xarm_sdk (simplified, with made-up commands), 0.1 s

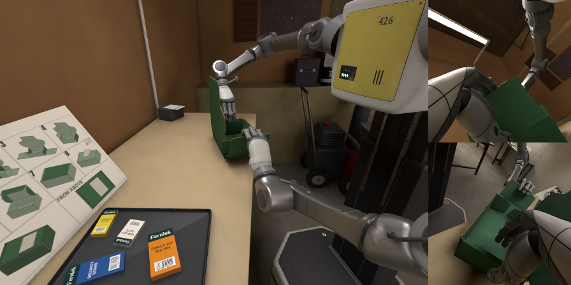R 417 -392 945, 0 0 -100, -3 100 0, 49, tips 13 18 134, 25 84 136, 6 84 135, -12 84 131. L 407 -101 943, 1 -97 -24, 0 24 -97, 58, tips 12 -8 133, 25 -82 135, 6 -82 136, -12 -83 131. Camera 636 527 1263, -14 -89 -43, -98 17 -4
right.set_servo_cartesian([417.4, -391.7, 945.0, 179.7, -0.2, -178.3])
right.set_gripper_position(406)
right.move_thumb(13.3, 18.1, 134.0)
right.move_index(24.6, 83.9, 135.7)
right.move_middle(6.4, 83.7, 135.4)
right.move_ring(-11.7, 84.0, 130.9)
left.set_servo_cartesian([407.2, -100.6, 943.0, -104.1, 0.3, -179.6])
left.set_gripper_position(476)
left.move_thumb(11.7, -8.0, 133.5)
left.move_index(25.2, -82.4, 135.1)
left.move_middle(6.0, -82.0, 135.7)
left.move_ring(-11.6, -82.5, 131.4)

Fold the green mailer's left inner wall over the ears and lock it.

right.set_servo_cartesian([418.5, -391.7, 925.8, 179.9, -0.1, -178.3])
right.set_gripper_position(404)
right.move_thumb(13.5, 17.9, 134.0)
right.move_index(24.6, 83.8, 135.7)
right.move_middle(6.3, 84.0, 135.4)
right.move_ring(-11.6, 84.1, 130.9)
left.set_servo_cartesian([407.5, -100.5, 942.8, -104.0, 0.2, -179.6])
left.set_gripper_position(472)
left.move_thumb(11.5, -7.9, 133.4)
left.move_index(25.1, -82.9, 135.1)
left.move_middle(6.0, -82.1, 135.6)
left.move_ring(-12.0, -81.9, 130.8)
